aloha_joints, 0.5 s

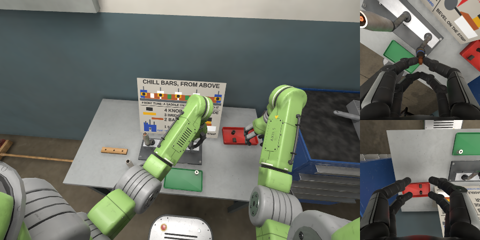R joints 13 -23 81 56 117 152 14, 464 -284 1042, 0 0 -100, -1 100 0, 35, tips 18 -26 146, 18 26 146, -18 26 146, -18 -25 146. L joints -31 -7 64 49 130 135 -71, 462 -28 981, -1 0 -100, 62 -79 0, 7, tips 18 12 145, 18 -11 145, -18 -4 146, -18 5 145. Torso joints 828. Base. Head 5 55. Camera 106 5 1664, 57 5 -82, 9 -100 0
[-0.534, -0.128, 1.114, 0.862, 2.271, 2.348, -1.243, 0.05, 0.018, 0.012, 0.145, 0.018, -0.011, 0.145, -0.018, -0.004, 0.146, -0.018, 0.005, 0.145, 0.222, -0.395, 1.414, 0.977, 2.043, 2.646, 0.240, 0.28, 0.018, -0.026, 0.146, 0.018, 0.026, 0.146, -0.018, 0.026, 0.146, -0.018, -0.025, 0.146, 0.828, 0.000, 0.000, 0.000, 0.086, 0.959]

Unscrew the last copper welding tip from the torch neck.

[-0.541, -0.075, 1.034, 0.909, 2.245, 2.381, -0.875, 0.00, 0.019, -0.018, 0.127, 0.018, 0.029, 0.115, -0.018, 0.038, 0.110, -0.018, -0.038, 0.110, 0.223, -0.397, 1.414, 0.978, 2.043, 2.645, 0.239, 0.28, 0.018, -0.026, 0.146, 0.018, 0.026, 0.146, -0.018, 0.026, 0.146, -0.018, -0.025, 0.146, 0.828, 0.000, 0.000, 0.000, 0.087, 0.959]
